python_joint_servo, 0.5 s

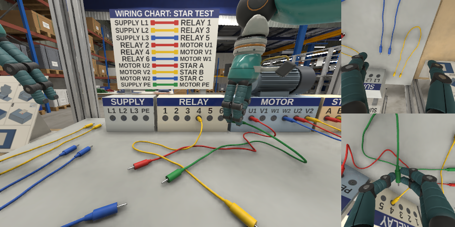R joints 91 59 -62 100 89 -93 -70, 500 -170 93, 3 1 -100, -66 75 -1, 8, tips 0 -13 145, 12 12 146, -12 12 146. L joints 77 91 -43 123 95 -90 -36, 428 309 160, 20 0 -98, -1 100 -1, 126, tips 0 75 145, 12 -74 147, -12 -74 147. Torso joints 451. Base. Head 0 15. Camera 199 0 183, 97 0 -26, 0 -100 0
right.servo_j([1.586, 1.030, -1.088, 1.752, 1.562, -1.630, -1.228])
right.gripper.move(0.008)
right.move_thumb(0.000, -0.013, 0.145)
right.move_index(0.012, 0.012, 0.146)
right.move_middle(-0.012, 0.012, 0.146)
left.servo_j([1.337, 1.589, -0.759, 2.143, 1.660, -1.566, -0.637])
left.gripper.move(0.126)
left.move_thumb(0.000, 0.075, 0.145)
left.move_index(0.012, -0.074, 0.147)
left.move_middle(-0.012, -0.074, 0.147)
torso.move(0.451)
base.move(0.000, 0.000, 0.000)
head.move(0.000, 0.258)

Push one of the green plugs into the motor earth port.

right.servo_j([1.544, 1.041, -1.087, 1.471, 1.483, -1.589, -0.877])
right.gripper.move(0.000)
right.move_thumb(0.000, -0.003, 0.141)
right.move_index(0.012, 0.005, 0.144)
right.move_middle(-0.012, 0.005, 0.144)
